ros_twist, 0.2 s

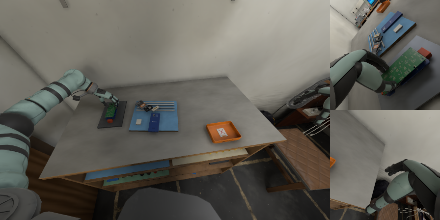R 460 -428 217, 0 0 -100, 100 0 0, 81, tips 13 -10 103, 18 89 104, 3 90 105. L 537 396 50, -1 -2 -100, -24 97 -2, 32, tips 13 -18 104, 18 -62 105, 3 -64 105. Base. Head 8 41. Camera 144 12 510, 65 11 -75, 15 -99 -2

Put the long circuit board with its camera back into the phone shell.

right_twist: {linear: {x: 0.000, y: 0.000, z: 0.000}, angular: {x: 0.00, y: 0.00, z: 0.00}}
right_gripper: {position: 0.081}
right_thumb: {thumb_x: 0.000, thumb_y: 0.000, thumb_z: 0.000}
right_index: {index_x: 0.000, index_y: 0.000, index_z: 0.000}
right_middle: {middle_x: 0.000, middle_y: 0.000, middle_z: 0.000}
left_twist: {linear: {x: -0.002, y: -0.002, z: -0.007}, angular: {x: 0.03, y: -0.17, z: -0.04}}
left_gripper: {position: 0.017}
left_thumb: {thumb_x: 0.000, thumb_y: 0.000, thumb_z: 0.000}
left_index: {index_x: 0.000, index_y: 0.000, index_z: 0.000}
left_middle: {middle_x: 0.000, middle_y: 0.000, middle_z: 0.000}
cmd_vel: {linear: {x: 0.000, y: 0.000}, angular: {z: 0.00}}
head: {pan: 0.00, tilt: 0.00}
